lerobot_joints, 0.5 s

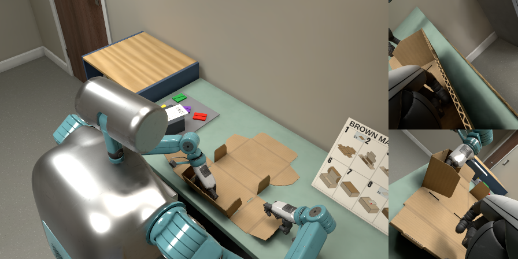R joints 34 38 -23 79 91 -81 -75, 471 -241 34, 3 21 -98, 9 97 21, 27, tips 16 18 106, 16 76 107, 6 44 74. L joints 38 22 -50 97 60 -74 -40, 401 33 -3, 0 4 -100, -2 100 4, 24, tips 15 -20 106, 17 -74 105, 6 -43 73. Torso joints 346. Base. Camera -238 -596 1146, 50 54 -67, 73 -68 0
{"right_j1.pos": 34.4, "right_j2.pos": 38.0, "right_j3.pos": -23.0, "right_j4.pos": 79.5, "right_j5.pos": 90.6, "right_j6.pos": -81.5, "right_j7.pos": -74.8, "right_grip.pos": 28, "right_thumb_x.pos": 15.7, "right_thumb_y.pos": 17.9, "right_thumb_z.pos": 106.2, "right_index_x.pos": 16.4, "right_index_y.pos": 75.9, "right_index_z.pos": 107.3, "right_middle_x.pos": 6.2, "right_middle_y.pos": 43.6, "right_middle_z.pos": 74.0, "left_j1.pos": 37.6, "left_j2.pos": 21.7, "left_j3.pos": -49.9, "left_j4.pos": 97.2, "left_j5.pos": 60.2, "left_j6.pos": -74.2, "left_j7.pos": -39.8, "left_grip.pos": 25, "left_thumb_x.pos": 15.2, "left_thumb_y.pos": -19.6, "left_thumb_z.pos": 105.8, "left_index_x.pos": 16.8, "left_index_y.pos": -74.4, "left_index_z.pos": 104.5, "left_middle_x.pos": 6.1, "left_middle_y.pos": -43.5, "left_middle_z.pos": 73.3, "t1.pos": 346.3, "forward.pos": 0.0, "left.pos": 0.0, "turn_left.pos": 0.0}

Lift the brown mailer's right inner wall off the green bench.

{"right_j1.pos": 37.8, "right_j2.pos": 38.2, "right_j3.pos": -23.8, "right_j4.pos": 88.2, "right_j5.pos": 89.6, "right_j6.pos": -83.3, "right_j7.pos": -63.1, "right_grip.pos": 24, "right_thumb_x.pos": 16.8, "right_thumb_y.pos": 20.9, "right_thumb_z.pos": 104.9, "right_index_x.pos": 16.2, "right_index_y.pos": 75.8, "right_index_z.pos": 107.1, "right_middle_x.pos": 6.2, "right_middle_y.pos": 43.6, "right_middle_z.pos": 73.5, "left_j1.pos": 36.9, "left_j2.pos": 21.6, "left_j3.pos": -50.4, "left_j4.pos": 95.4, "left_j5.pos": 60.0, "left_j6.pos": -73.4, "left_j7.pos": -41.0, "left_grip.pos": 28, "left_thumb_x.pos": 16.2, "left_thumb_y.pos": -19.1, "left_thumb_z.pos": 106.5, "left_index_x.pos": 15.8, "left_index_y.pos": -76.4, "left_index_z.pos": 107.4, "left_middle_x.pos": 6.1, "left_middle_y.pos": -43.5, "left_middle_z.pos": 73.4, "t1.pos": 345.5, "forward.pos": -0.1, "left.pos": 0.0, "turn_left.pos": 0.0}
